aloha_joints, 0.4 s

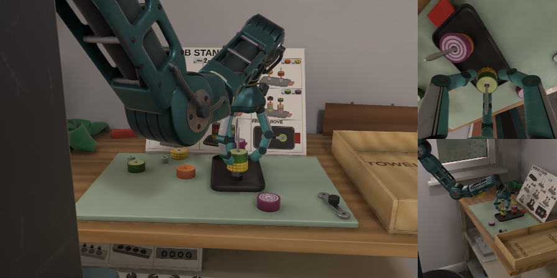R joints 32 30 85 33 -90 131, 530 -207 75, 0 0 -100, -91 -42 0, 47, tips 0 -32 152, 28 16 152, -28 16 153. Torso joints 714. Camera -232 -166 331, 96 3 -28, 3 -100 0
[0.551, 0.518, 1.479, 0.568, -1.564, 2.279, 0.32, 0.000, -0.032, 0.152, 0.028, 0.016, 0.152, -0.028, 0.016, 0.153, 0.714]

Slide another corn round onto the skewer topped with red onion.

[0.551, 0.530, 1.509, 0.568, -1.599, 2.301, 0.33, 0.000, -0.033, 0.152, 0.028, 0.016, 0.152, -0.028, 0.016, 0.152, 0.714]
